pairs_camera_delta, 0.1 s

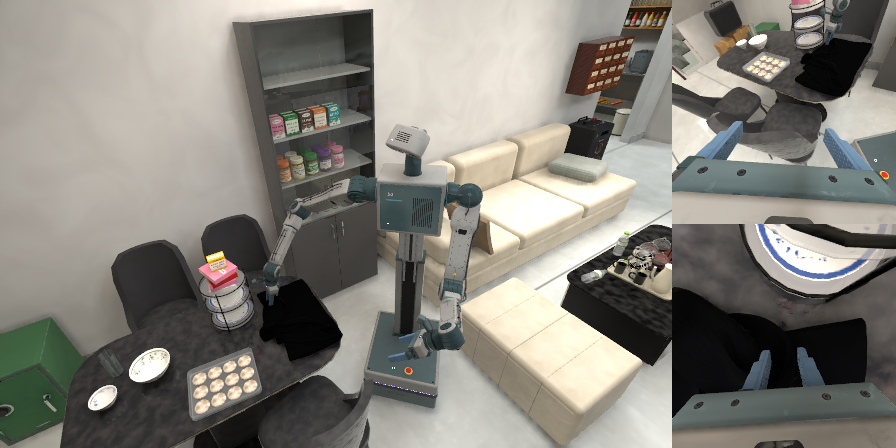R -365 421 1870, -15 87 46, -47 -48 74, 35. L 222 449 1224, -75 39 54, 47 -25 84, 110. Camera 2162, -8 -83 -55

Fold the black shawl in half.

R: position x=-1 y=+2 z=+1 rotation rx=+0.0 ry=+0.0 rz=+0.1 | L: position x=+0 y=+0 z=+0 rotation rx=+0.0 ry=+0.0 rz=+0.1
